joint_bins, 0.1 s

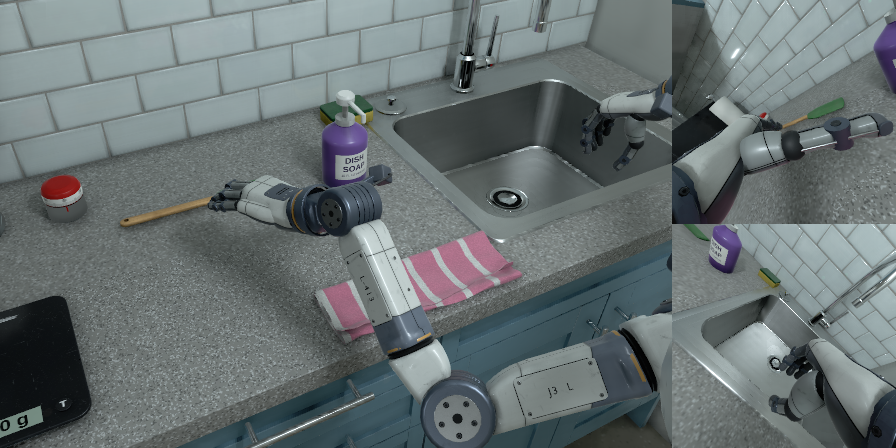R joints 102 42 -74 122 -109 91 -112, 428 -71 88, 8 2 -100, 98 18 8, 40, tips 15 19 124, 21 74 126, 4 74 125, -12 75 122, -28 77 109. L joints 34 60 5 90 39 -69 16, 528 502 64, 37 16 -91, -85 -35 -40, 96, tips 120 1 48, 22 -111 122, 4 -117 124, -14 -121 116, -31 -111 97. Torso joints 461. Camera -153 733 659, 69 -36 -63, -46 -89 1

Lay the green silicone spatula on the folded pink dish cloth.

128 128 128 128 128 128 128 108 128 128 128 128 128 128 128 128 128 128 128 128 128 128 128 145 119 117 108 124 137 123 255 128 128 128 128 128 128 128 128 128 128 128 128 128 128 128 128
